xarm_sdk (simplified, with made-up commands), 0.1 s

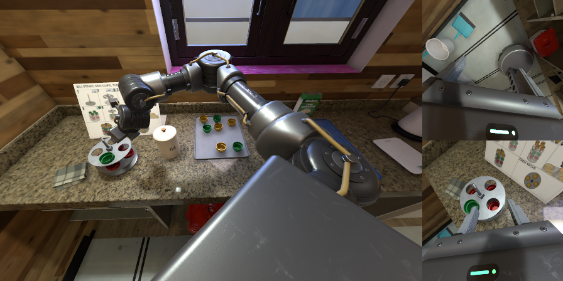R 658 -70 199, 69 23 -69, 32 -95 0, 64. L 338 459 241, 0 0 -100, 0 -100 0, 110. Base. Head -43 47. Camera 109 -55 603, 50 -47 -73, -68 -73 0
right.set_servo_cartesian([658.1, -69.7, 198.5, 179.9, -46.7, 18.8])
right.set_gripper_position(497)
left.set_servo_cartesian([337.6, 458.6, 241.3, 179.9, 0.0, 0.0])
left.set_gripper_position(850)
base.move(0.0, 0.0, 0.0)
head.move(-43.1, 46.9)

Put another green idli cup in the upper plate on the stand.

right.set_servo_cartesian([652.5, -123.3, 213.9, 179.9, -44.4, 21.4])
left.set_servo_cartesian([337.6, 458.8, 241.3, 180.0, 0.0, 0.0])
head.move(-42.9, 47.0)
